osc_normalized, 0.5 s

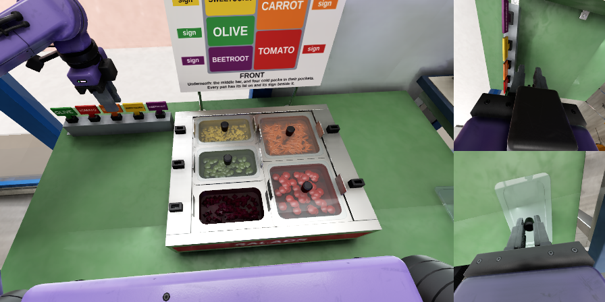R 230 -656 813, 0 0 -100, -5 -100 0, 21. L 527 258 972, 1 0 -100, -100 0 -1, 21. Base. Head -4 58. Camera 119 -5 1360, 53 -4 -85, -7 -100 0

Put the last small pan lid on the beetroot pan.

[0.078, 0.157, 0.268, -0.003, -0.003, 0.045, 1.00, 0.000, 0.000, 0.000, 0.000, 0.000, 0.000, 0.55, 0.000, 0.000, 0.000, 0.000, 0.000]
